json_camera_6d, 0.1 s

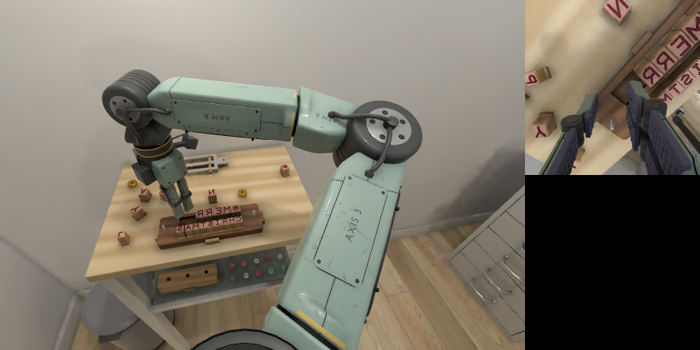R -192 62 529, 0 73 68, 79 42 -45, 30. Base. Camera 477, 0 -73 -68
{"arm": {"position": [-0.192, 0.062, 0.529], "rotation": [0.616, -0.541, 0.573, 0.788, 0.419, -0.452], "gripper": 0.030}, "base": [0.000, 0.000, 0.000]}

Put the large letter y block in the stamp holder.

{"arm": {"position": [-0.203, 0.062, 0.530], "rotation": [0.493, -0.597, 0.633, 0.870, 0.335, -0.362], "gripper": 0.027}, "base": [0.000, 0.000, 0.000]}
